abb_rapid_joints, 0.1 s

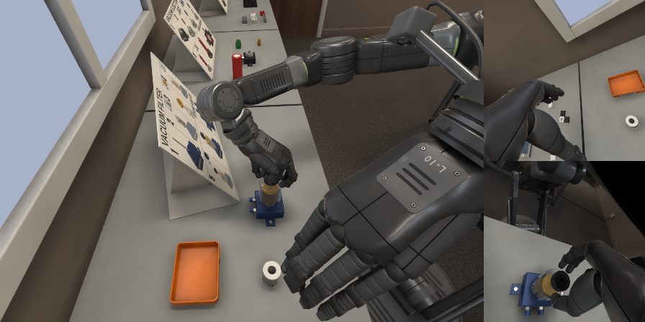R joints 78 33 -68 48 106 -111 -114, 510 -272 984, 0 0 -100, -71 71 0, 42, tips 15 19 124, 24 76 125, 6 76 125, -10 42 58, -22 41 52. L joints 82 -7 -35 69 20 -109 37, 583 -15 1200, 0 0 -100, -100 0 0, 96, tips 15 12 123, 21 -106 124, 4 -106 125, -13 -107 122, -28 -104 102. Torso joints 342. Camera 716 47 1457, -26 -62 -74, -91 42 -3
T_ROB_R: MoveAbsJ [77.9,32.7,-68.3,48.5,105.8,-111.5,-114.3], vmax, fine, tool0;
T_ROB_R: g_MoveTo 42.4;
T_ROB_R: Set_thumb [14.6,18.6,124.0];
T_ROB_R: Set_index [24.4,75.7,125.4];
T_ROB_R: Set_middle [5.7,76.2,125.4];
T_ROB_R: Set_ring [-10.2,41.7,58.3];
T_ROB_R: Set_little [-21.9,40.8,52.4];
T_ROB_L: MoveAbsJ [81.8,-6.8,-34.9,69.5,20.2,-109.1,37.3], vmax, fine, tool0;
T_ROB_L: g_MoveTo 96.0;
T_ROB_L: Set_thumb [15.0,12.0,123.1];
T_ROB_L: Set_index [21.1,-105.6,124.2];
T_ROB_L: Set_middle [4.0,-106.2,125.3];
T_ROB_L: Set_ring [-12.6,-106.9,121.5];
T_ROB_L: Set_little [-28.1,-104.4,102.2];
Set_torso [342.2];

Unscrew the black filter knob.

T_ROB_R: g_MoveTo 44.5;
T_ROB_R: Set_thumb [14.7,16.3,123.7];
T_ROB_R: Set_index [23.4,75.7,125.4];
T_ROB_R: Set_middle [5.7,75.9,125.4];
T_ROB_R: Set_ring [-10.3,41.7,60.3];
T_ROB_R: Set_little [-21.0,38.8,56.4];
